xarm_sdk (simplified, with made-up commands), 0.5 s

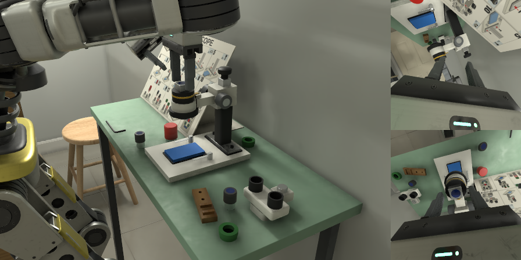R 370 -103 218, 1 1 -100, -8 100 1, 60. L 394 48 231, 35 -84 -41, 82 7 57, 50. Base. Camera 78 -847 484, 36 82 -44, 92 -40 -1
right.set_servo_cartesian([369.8, -102.5, 217.7, 179.7, 0.6, -175.4])
right.set_gripper_position(460)
left.set_servo_cartesian([394.2, 47.5, 231.1, 125.7, 45.8, 50.0])
left.set_gripper_position(384)
base.move(0.0, 0.0, 0.0)

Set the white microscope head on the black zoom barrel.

right.set_servo_cartesian([369.9, -102.6, 238.0, 179.6, 0.6, -175.4])
left.set_servo_cartesian([394.2, 47.6, 231.2, 125.6, 45.8, 49.9])
base.move(-0.2, 0.0, 0.0)
